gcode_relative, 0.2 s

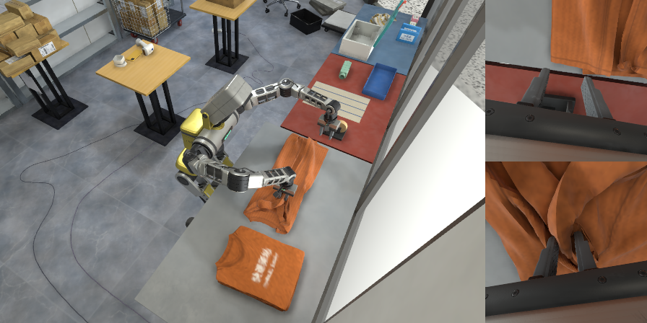R 475 -82 29, 0 0 -100, -100 0 0, 26. L 560 349 126, 5 0 -100, -98 17 -5, 48. Base. Camera 622 -901 1391, -26 55 -80, 90 43 1

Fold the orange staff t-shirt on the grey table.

T1 G91 G1 X0.1 Y0.0 Z18.1 A0.0 B0.0 C0.0 S32.0
